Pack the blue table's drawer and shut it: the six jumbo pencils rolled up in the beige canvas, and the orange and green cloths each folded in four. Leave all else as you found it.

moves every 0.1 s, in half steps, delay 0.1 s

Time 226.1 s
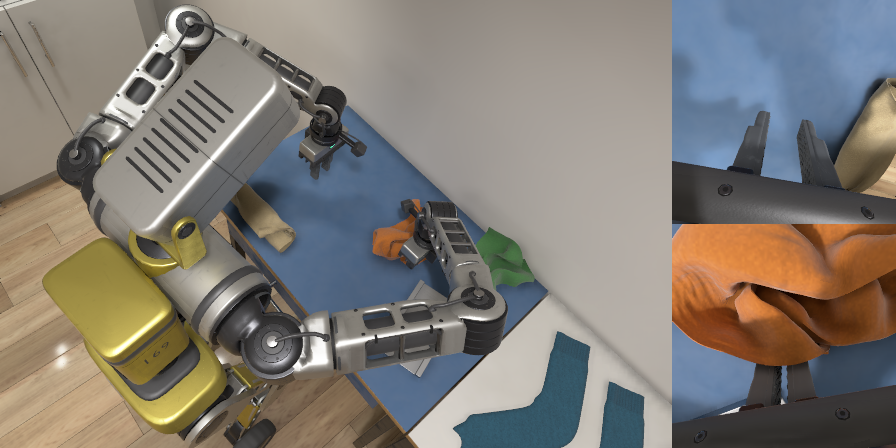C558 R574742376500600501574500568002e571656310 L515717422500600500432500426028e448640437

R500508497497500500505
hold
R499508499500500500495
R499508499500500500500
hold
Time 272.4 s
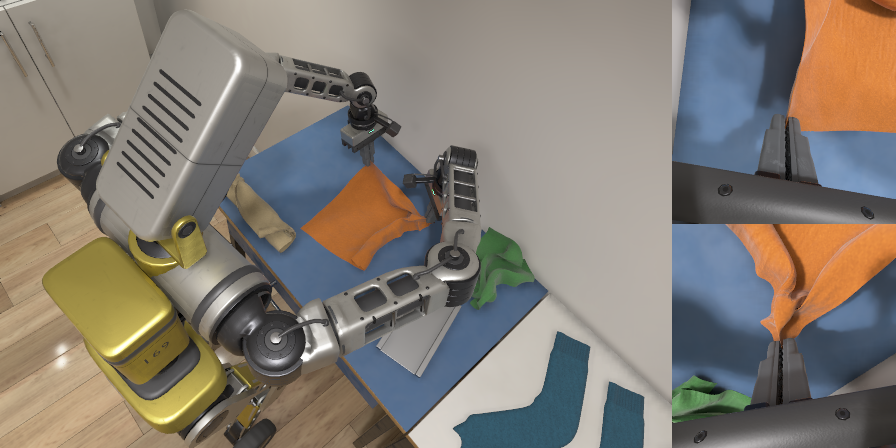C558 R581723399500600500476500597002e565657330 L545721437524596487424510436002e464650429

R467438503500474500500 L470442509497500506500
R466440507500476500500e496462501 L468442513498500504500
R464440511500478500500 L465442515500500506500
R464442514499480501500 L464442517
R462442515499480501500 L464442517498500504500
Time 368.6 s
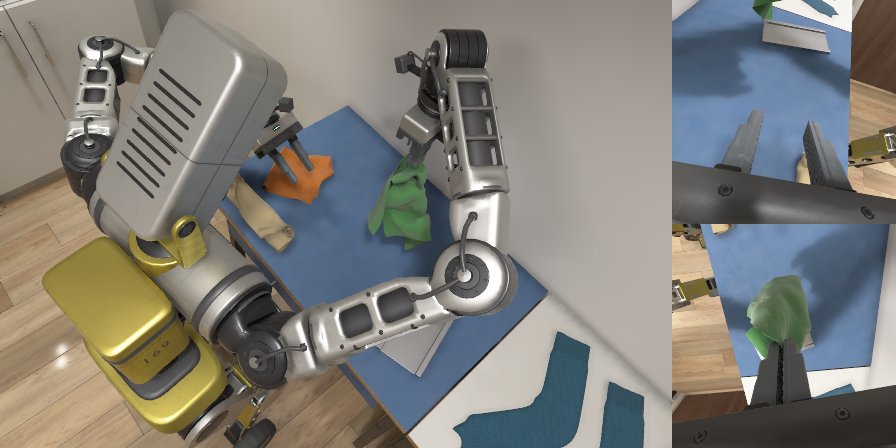C558 R551645375500600500568500574002e555614307 L505702407563553443433500426039e399667446

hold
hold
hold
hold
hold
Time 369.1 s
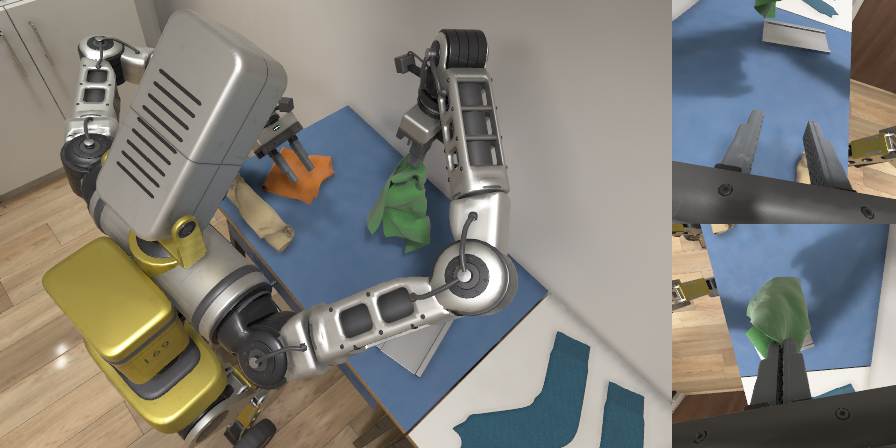C558 R551645375500600500568500574002e555614307 L505702407563553443433500426039e399667446

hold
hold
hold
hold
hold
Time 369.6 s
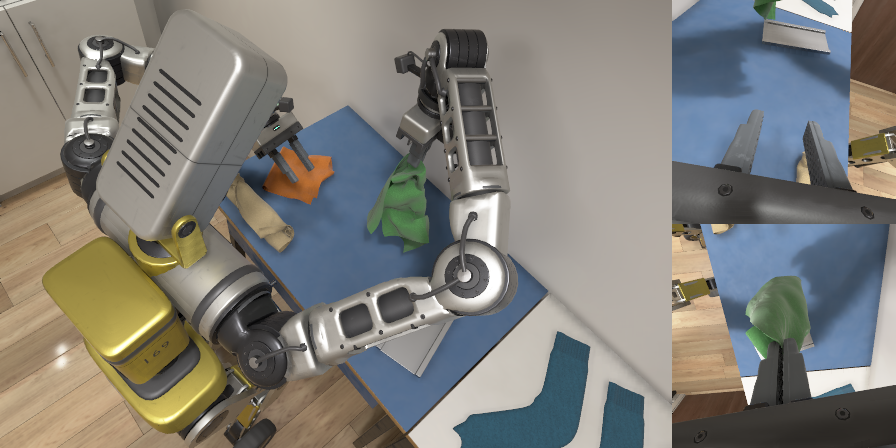C558 R551645375500600500568500574002e555614307 L505702407563553443433500426039e399667446

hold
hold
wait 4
R500500500500504500500 L501498499
R499500499500508500500 L503498497500498500500
R497498500500514500500 L504494496499496499500
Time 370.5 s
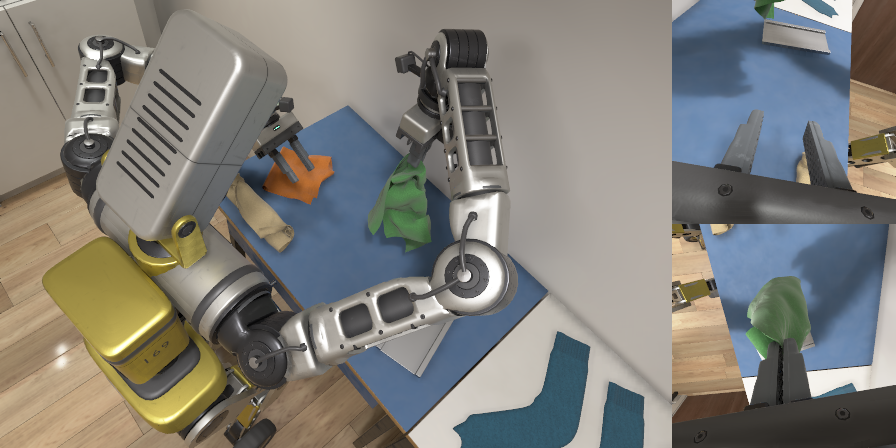C558 R551645375500600500570500572002e555614307 L506702407563553443433500426039e399667446

R496498498500520500500 L503492494500494497500
R494500500500526500500 L506490495500492497500
R494500500500532500500 L507490493497490497500
R494500500500534500500 L509488492497488497500
R493500498500534500500 L508488490499490496500
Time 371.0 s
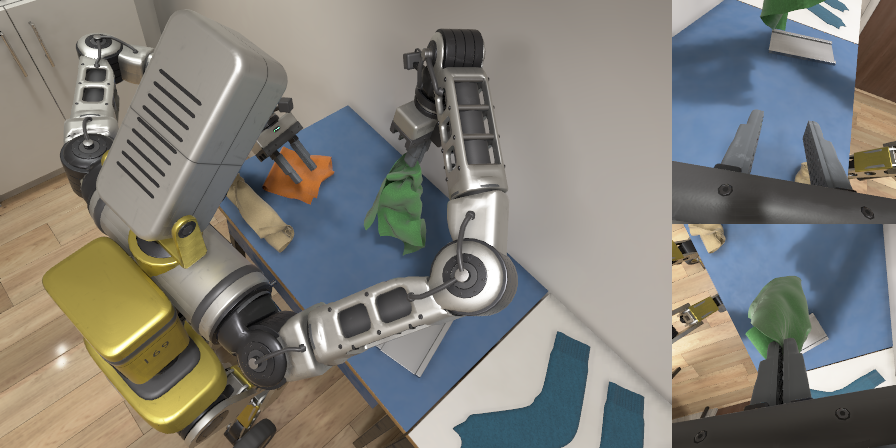C558 R549645375500600500586500551002e554613307 L507699405569551448440501420039e398666446

R493500498500534500500 L509486489499490496500
R493500498500536500500e490488495 L508486490499488496500
R493500498500536500500 L509488492499488496500
R493500498500534500500 L509486492499490496500
R493500498500534500500 L508486490500490497500e506478500
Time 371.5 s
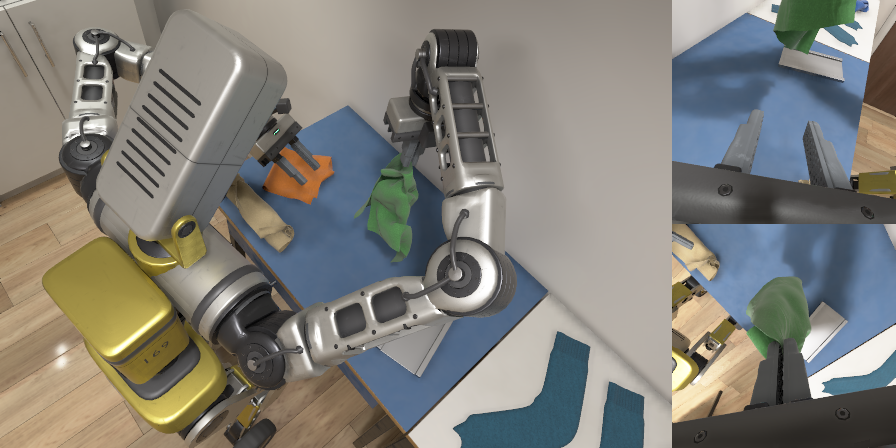C558 R547645375500600500598500519002e552610305 L510695402576547455448502415039e398663446

R493500498500536500500 L509488492499490499500e507472502
R493498498500536500500 L509488492497490497500
R494500500500534500500 L508488490499488496500
R494500500500534500500 L508486490499488496500
R493500498500534500500 L508486490497490497500
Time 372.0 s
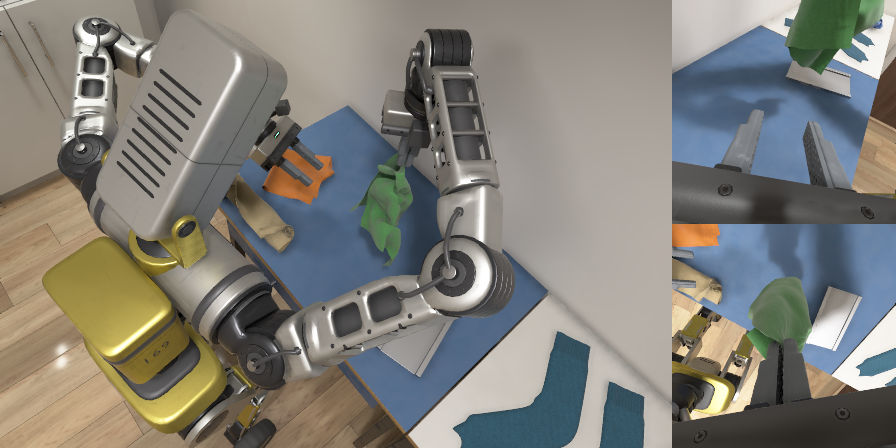C558 R545645374500600500599500485002e550608305 L512692400582544463458503410039e400656446

R493500498500534500500e487488495 L508488490497490497500e507500502
R493500498500536500500 L508488490499490496500e507506502
R493500498500536500500 L508486490499490496500
R494498500500534500500 L509486492497488497500
R494500500500534500500 L509486492497488497500
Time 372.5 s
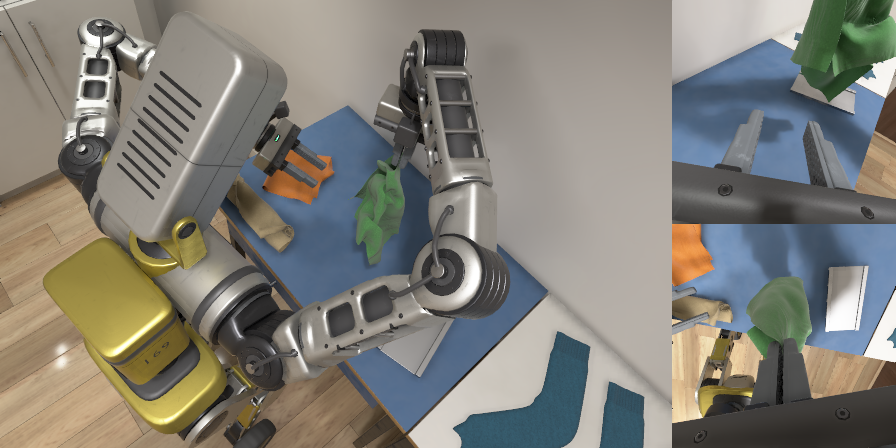C558 R544645374500600500588500453002e547606304 L514688397586541470467502406039e403659447

R493500498500536500500 L507488493499488496500
R493500498500536500500 L507488493499490496500
R494500500500534500500e489484497 L509486492499490496500
R494500500500534500500 L508486490499488496500
R493500498500534500500e496496498 L508488490499488496500
